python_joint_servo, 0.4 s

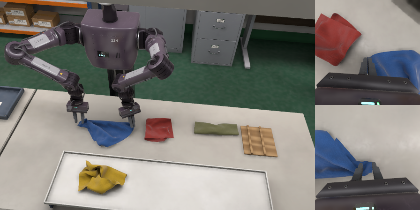R joints 98 42 -127 130 -59 -27 -9, 347 -159 850, 21 0 -98, 1 -100 0, 28. L joints 103 15 -133 128 -66 -26 52, 343 144 849, 28 19 -94, 55 -83 0, 3. Torso joints 746. Base. Camera 1403 340 2130, -69 -4 -72, -9 100 3
right.servo_j([1.704, 0.731, -2.217, 2.272, -1.033, -0.477, -0.152])
right.gripper.move(0.028)
left.servo_j([1.798, 0.270, -2.324, 2.234, -1.156, -0.446, 0.906])
left.gripper.move(0.003)
torso.move(0.746)
base.move(0.000, 0.000, 0.000)

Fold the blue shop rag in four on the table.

right.servo_j([1.648, 0.792, -2.180, 2.264, -1.046, -0.506, -0.216])
right.gripper.move(0.036)
left.servo_j([1.785, 0.265, -2.332, 2.223, -1.149, -0.456, 0.901])
left.gripper.move(0.005)
torso.move(0.751)
